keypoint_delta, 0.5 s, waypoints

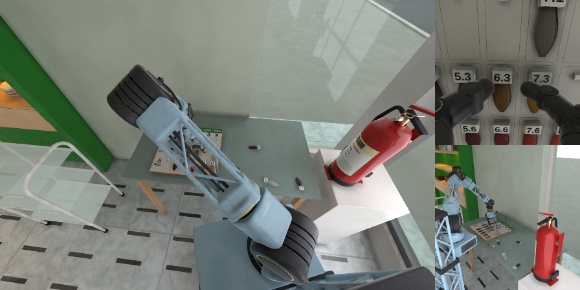R -176 855 682, 0 100 0, 99 0 -13, 32, tips 0 -29 175, 30 100 174, 0 27 178, -30 100 174. Camera 916, 0 78 62, 100 0 0

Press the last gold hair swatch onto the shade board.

R605481426503500523497500476t500498500i500523484m500503500r500524484
